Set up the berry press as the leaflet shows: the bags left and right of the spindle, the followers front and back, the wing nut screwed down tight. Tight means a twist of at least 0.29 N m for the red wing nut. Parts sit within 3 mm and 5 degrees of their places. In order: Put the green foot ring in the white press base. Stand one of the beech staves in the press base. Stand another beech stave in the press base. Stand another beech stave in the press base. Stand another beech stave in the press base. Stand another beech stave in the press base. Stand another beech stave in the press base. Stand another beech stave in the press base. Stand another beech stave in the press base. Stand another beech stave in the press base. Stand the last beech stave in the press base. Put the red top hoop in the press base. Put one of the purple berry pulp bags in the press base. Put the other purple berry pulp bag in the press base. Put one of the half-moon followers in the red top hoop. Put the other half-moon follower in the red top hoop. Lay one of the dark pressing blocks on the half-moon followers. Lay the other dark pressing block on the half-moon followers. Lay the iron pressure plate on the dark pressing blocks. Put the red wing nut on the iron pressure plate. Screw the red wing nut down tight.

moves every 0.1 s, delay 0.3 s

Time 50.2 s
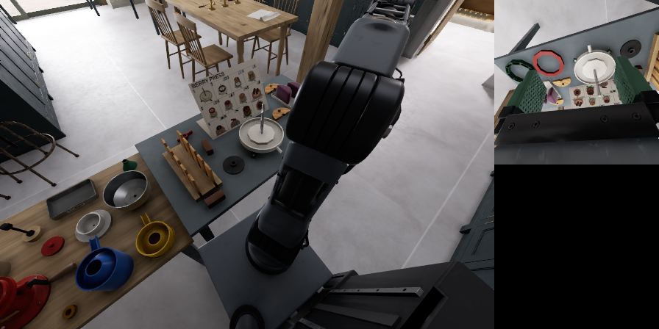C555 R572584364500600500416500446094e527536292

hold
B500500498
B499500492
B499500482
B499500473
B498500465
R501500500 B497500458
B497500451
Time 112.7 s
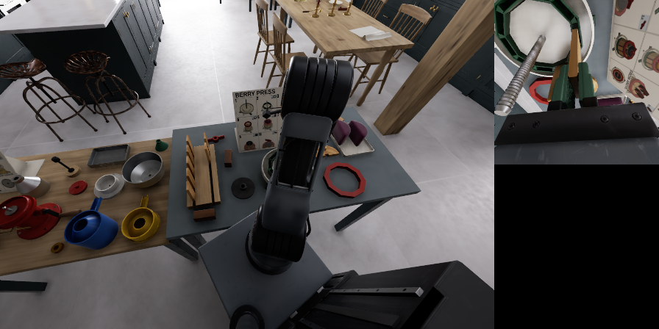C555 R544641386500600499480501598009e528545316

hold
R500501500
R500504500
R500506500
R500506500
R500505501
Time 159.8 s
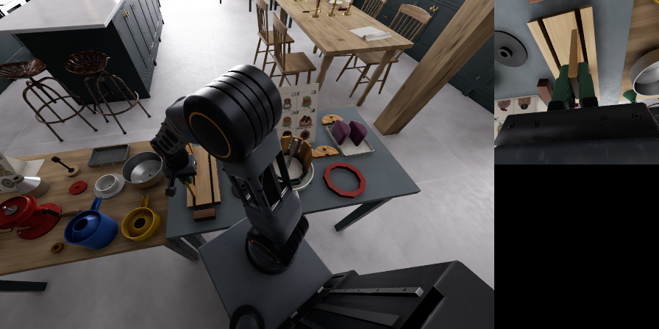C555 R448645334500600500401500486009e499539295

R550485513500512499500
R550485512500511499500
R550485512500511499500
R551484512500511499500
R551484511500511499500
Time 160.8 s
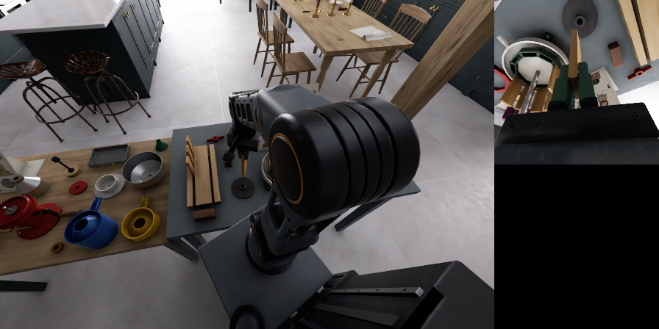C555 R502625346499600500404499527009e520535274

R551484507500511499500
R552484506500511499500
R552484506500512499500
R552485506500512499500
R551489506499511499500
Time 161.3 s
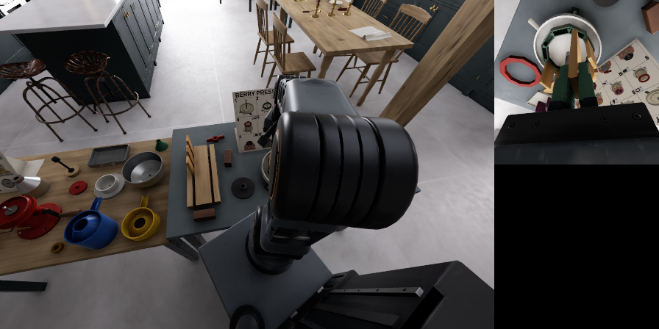C555 R529616350499600500411499546009e518535272

R546503505499510499500
R538520504500509499500
R523537502
R509549501500502499500
R502551501
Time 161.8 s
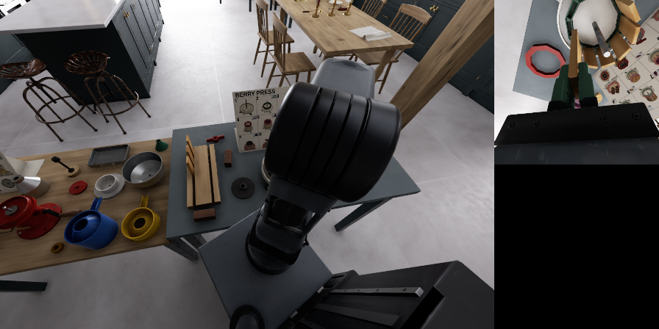C555 R556610353499600500423499564009e520535281

R500548501
R500539500
R499529500
R499518500
R500510500
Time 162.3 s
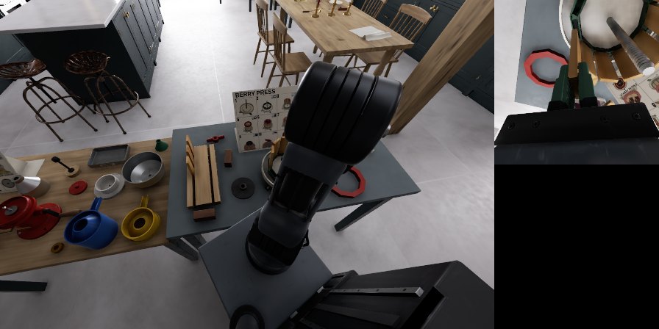C555 R563634353500600500426500567009e527537293

R500504500
hold
hold
hold
R500501500
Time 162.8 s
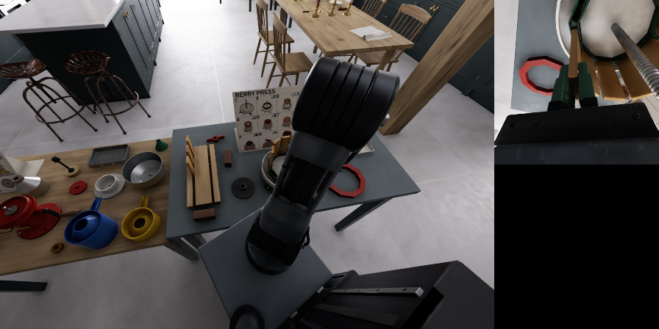C555 R562644353500600500426500567009e530538298

R500503500
R500505500
R500506500
R500506500
R500505500
R500505501
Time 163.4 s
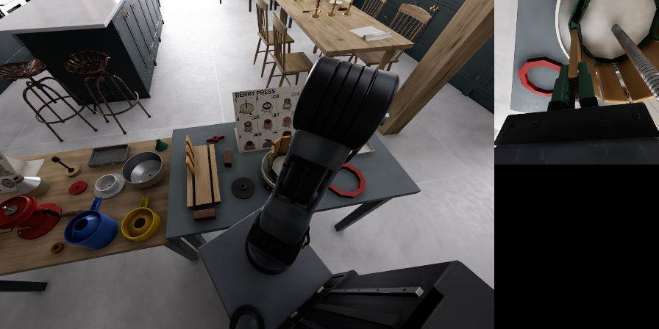C555 R562645353500600500426500567009e531538299

R500505501
R500505500
R500505500
R500505500
R500505500
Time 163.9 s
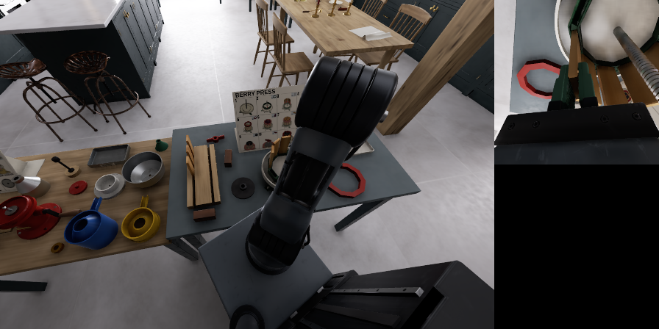C555 R562648353500600499426500567009e532539301

R500505500
R500505501
R500504501
R500500500
hold
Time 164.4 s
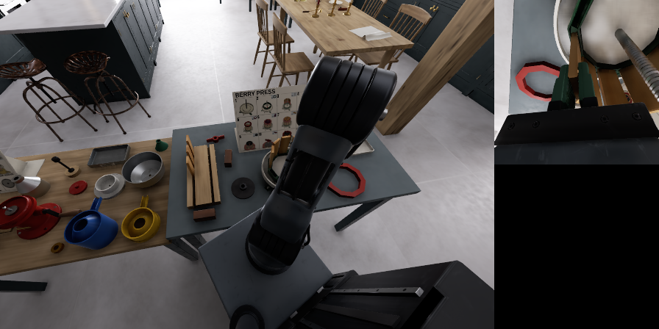C555 R562651353500600500426500567009e533540302

hold
hold
hold
hold
R500500500500500500514
R500500501500500500511
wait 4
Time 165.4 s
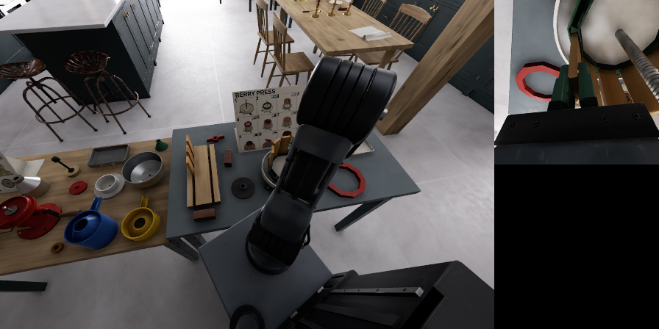C555 R562651353500600500426500567009e533540303

hold
hold
hold
hold
R500490500
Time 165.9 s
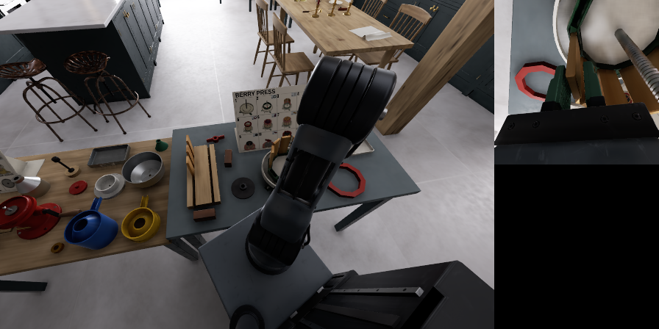C555 R562651353500600500426500567020e533540303

R500478500
R497466499500499500500
R491461499500498500508
R474471497500495500500
R457486496500491500500
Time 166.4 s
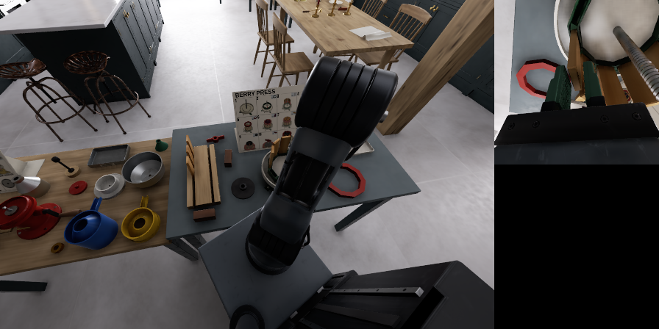C555 R562646353500600500426500567020e531539300

R449499496500489500500
R446506496500489500500
R446509496500489501500
R445510497500488501500
R445509498499488501500
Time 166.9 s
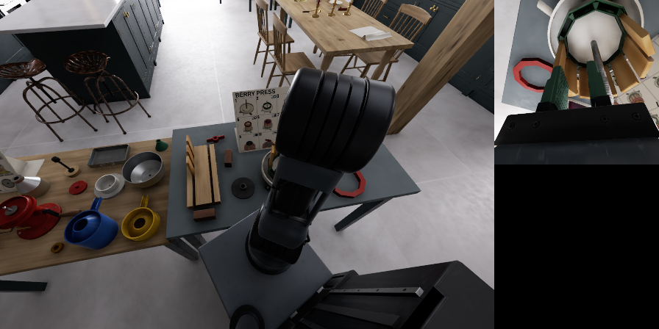C555 R546634352501600500418500558028e522535287

R446509499500489501500
R445510500500489501500
R445510501500488501500
R445510504500488501500
R446509506500489501500
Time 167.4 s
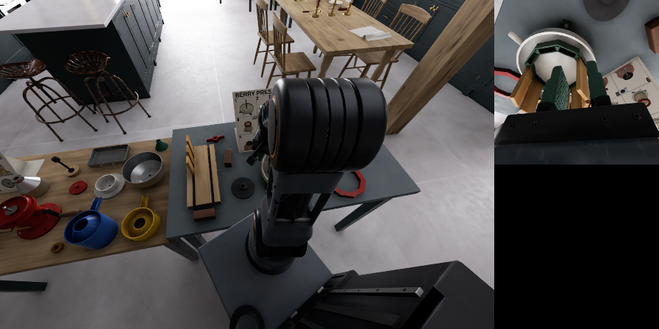C555 R516639351501600500408501539028e519535285

R445510507500489501500
R446510508500488501500
R446510510500488501500
R445510511500489501500
R446510511500489501500
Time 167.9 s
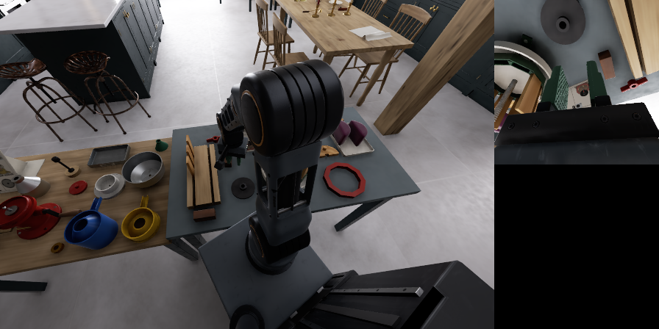C555 R486644353501600500402501518028e511537296

R446510512500488501500
R449509513500489501500
R453509513500490501500
R462508510500492500500
R472506507500494500500
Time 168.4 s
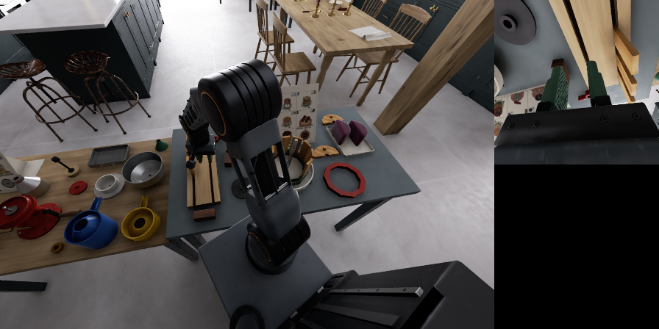C555 R457649359500600500400500497028e496544308

R482504504500496501500
R490502503501498501500
R496501501
hold
hold
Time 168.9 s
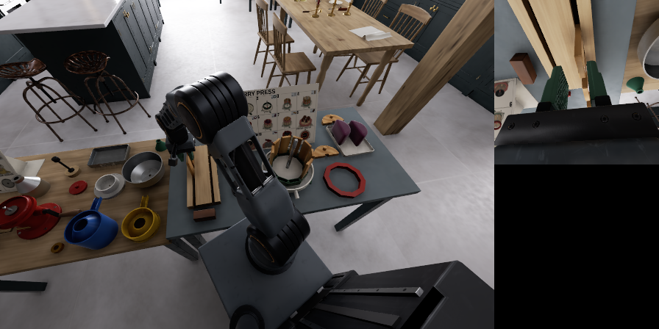C555 R439652364500600500401500483028e486552314

R500501501
R500502501
R500504500
R500505500
R500505500499499500500
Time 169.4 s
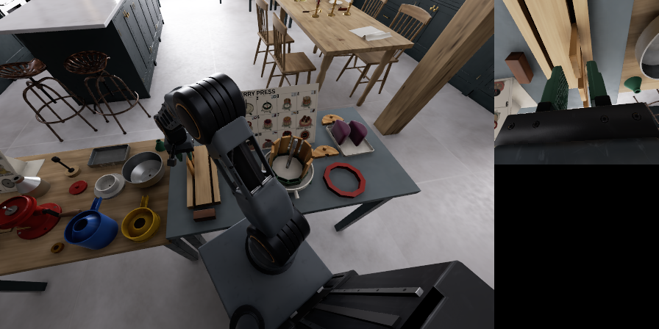C555 R438653364500600500402500483028e485552314

R500505500
R501505500500500500500
R501505500
R500505500
R500506500
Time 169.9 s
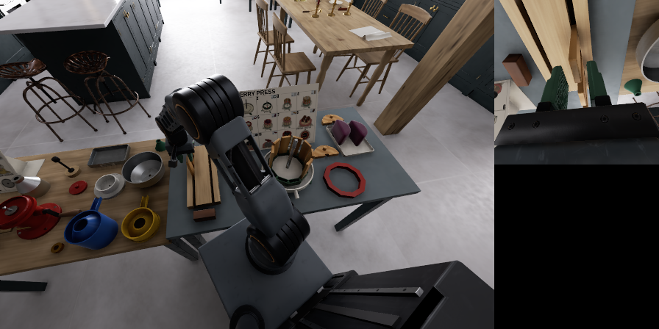C555 R438655364500600500402500482028e484554315

R500505500
R500505500
R500505500
R500505500
R500505500
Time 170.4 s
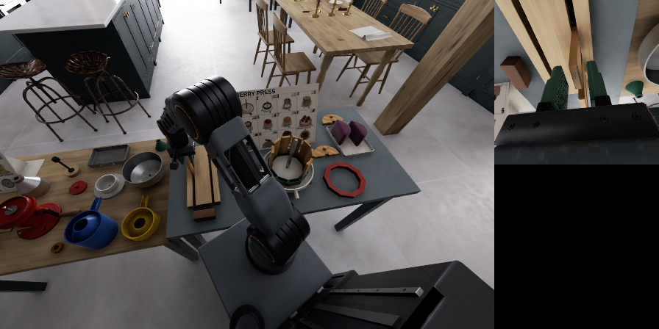C555 R438658364500600500402500482028e483555316

R500506500
R500505500
R500503500
hold
hold
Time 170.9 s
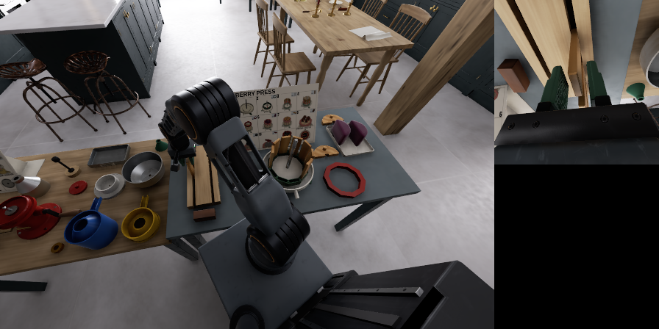C555 R438661364500600500402500482028e482556317

R500500500500500500472
hold
hold
hold
hold
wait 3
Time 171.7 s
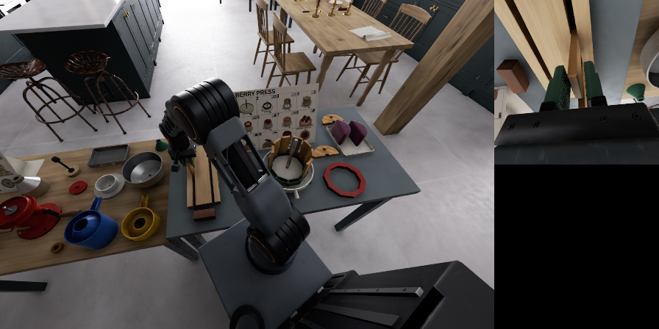C555 R438662364500600500402500482018e482556318

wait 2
R500489500
R501478500
R503466499500501500500
R507460498500503500500
R521462496500508500500
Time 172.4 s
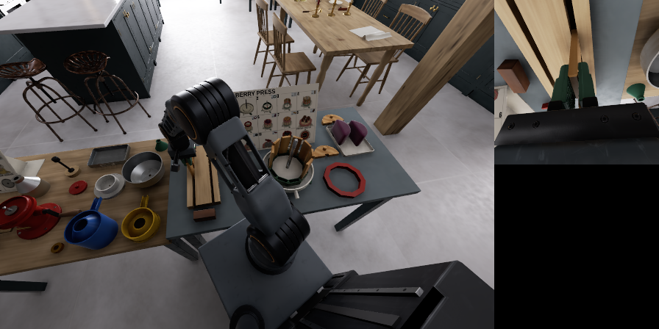C555 R438660364500600500402500482009e483556317

R536468494500514500500
R545475494500517500500
R547481494499518499500
R548484494499519499500
R549484494500519499500
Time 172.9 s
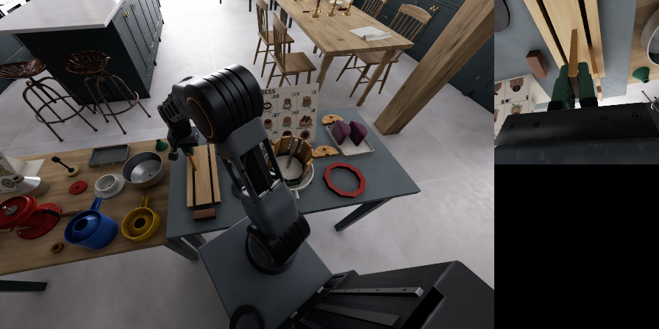C555 R447641362499600501400499494009e494545308

R549484493500519500500
R549484492500519500500
R550484493500519499500
R549484493499519499500
R548485493499519499500
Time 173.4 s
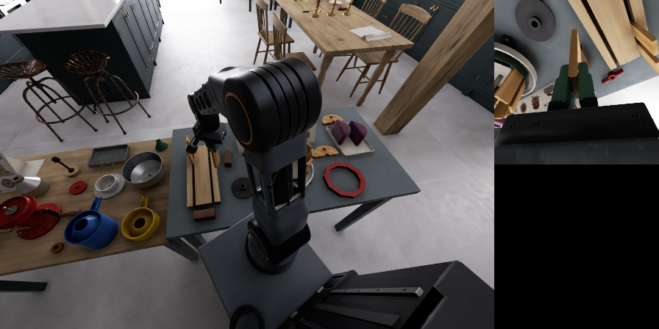C555 R473631359499600500404499529009e509537296

R548485494500519499500
R548484494500519499500
R549484494500519499500
R549484494500519499500
R549484493500519499500
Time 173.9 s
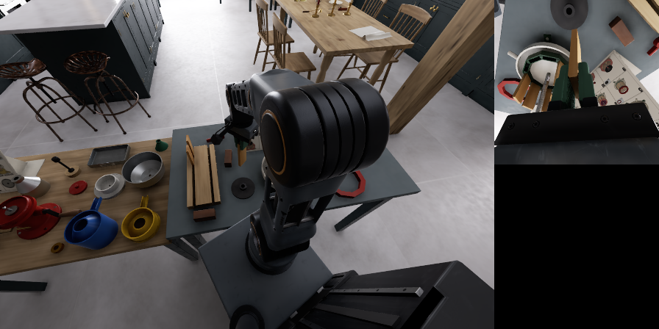C555 R499623355499600500421499561009e518535281

R548485494499519499500
R548485494499518499500
R549485495500518499500
R548487494500519499500
R544501494500517500500
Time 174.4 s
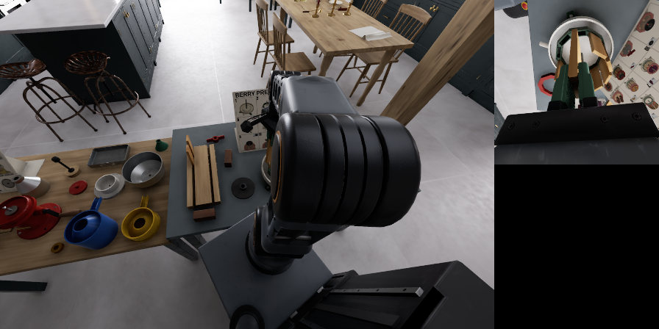C555 R526614351499600500447500585009e518535272

R537517495500514500500
R522536497499509499500
R508548499
R502552500
R501548500
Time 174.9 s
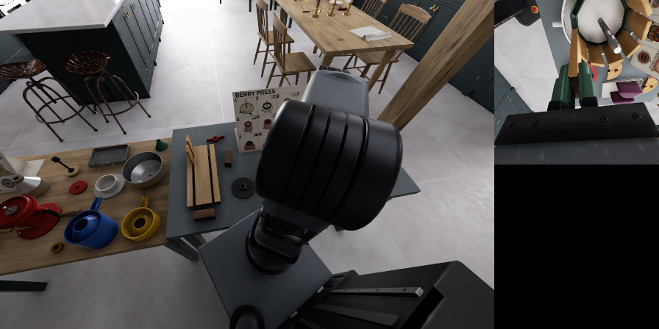C555 R550612347499600500477499597009e517535274

R500538500501500500500
R500528500
R500518500
R500510500
R500504500
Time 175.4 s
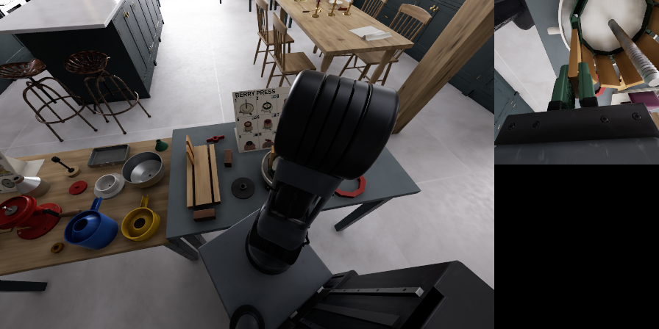C555 R552637347500600500479500598009e523535286

R500501500
hold
hold
R500501500
R499503499
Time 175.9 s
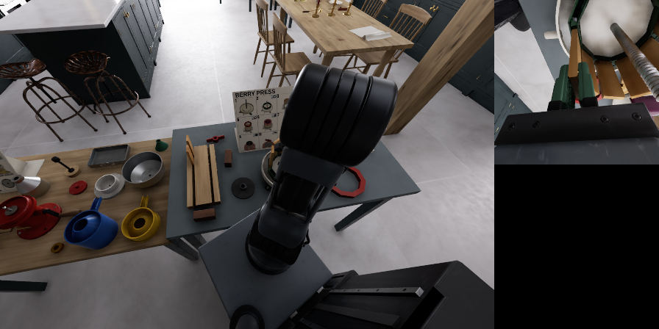C555 R552643347500600500479500598009e525536290

R499505499
R500505500
R500505500
R500505500
R500505500
R500506500
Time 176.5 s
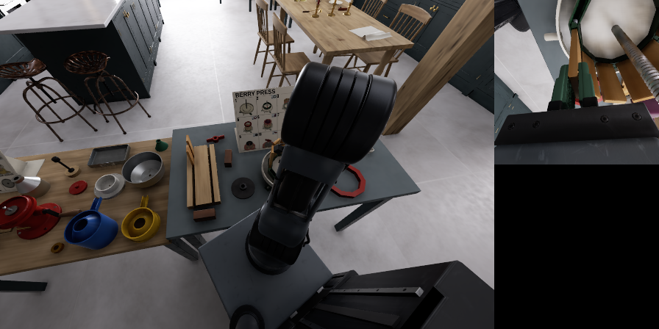C555 R552645347500600500479500598009e525536291

R500506500
R500505500
R500505500
R500505500
R500505500
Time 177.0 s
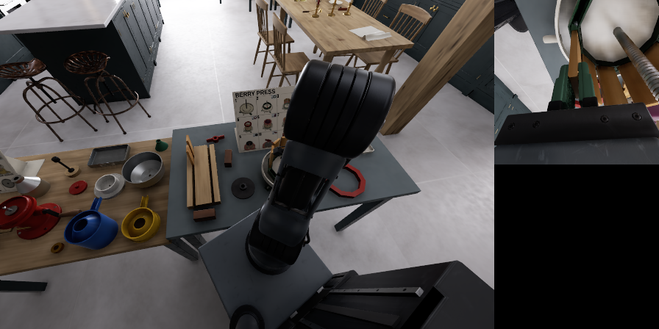C555 R552648347500600500479500598009e526537294

R500505500
R500504500
hold
R500501500
hold
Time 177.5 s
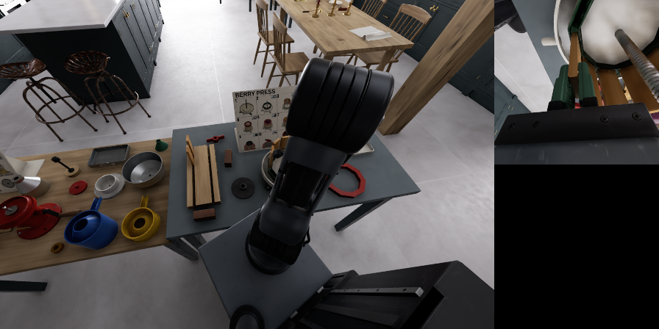C555 R552651347500600500479500598009e527537296

hold
R500500500
hold
hold
hold
R500500500500500500515
R500500500500500500511
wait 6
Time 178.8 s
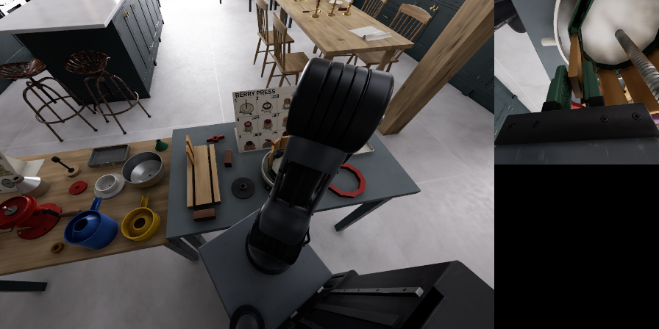C555 R552651347500600500479500598020e527537296

R500490500
R499479501
R497468501500499500500
R492462502500497500508
R475471506500491500500
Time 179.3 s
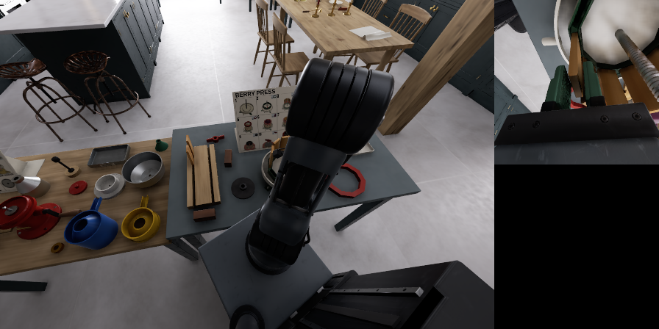C555 R552649347500600500479500598020e527537295

R459487511499485500500
R451499514499482500500
R449505515500481500500
R449509514500481501500
R450510515500481501500
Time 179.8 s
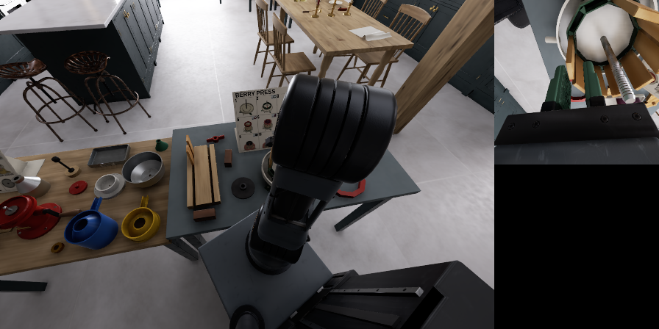C555 R541635350500600500467500594020e521535284

R450510515500480501500
R449509514500480501500
R449509514500481501500
R449510514500481501500
R449510513500481501500
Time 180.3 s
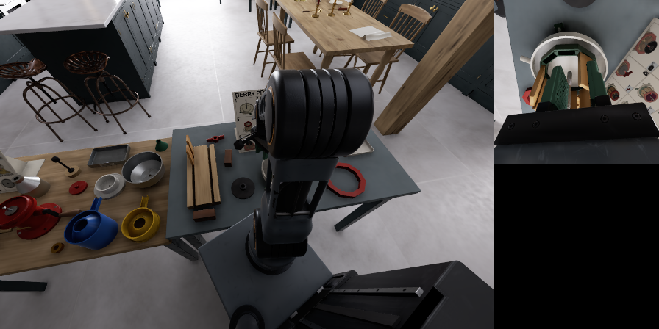C555 R514638358501600500436501576028e518536291

R449509513500481501500
R449509513500481501500
R449510513500480501500
R448510514501480501500
R448510514501481501500
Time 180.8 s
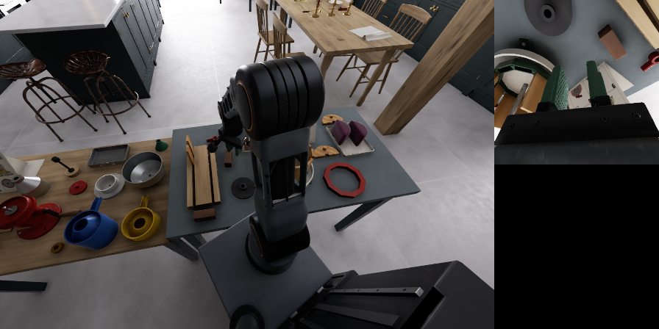C555 R486643365501600499413501549028e509540304

R448510514500481500500
R450510514500481500500
R452510513500481501500
R456510512500483501500
R464508510500486501500
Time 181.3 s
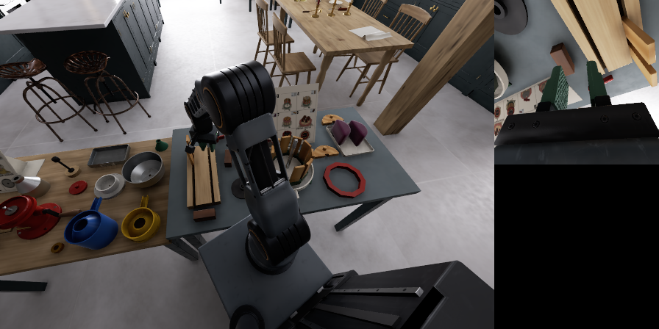C555 R459648373501600500401501514028e495548315

R474506507500490501500
R484504505501493501500
R491503503501496500500
R496502501500498500500
hold
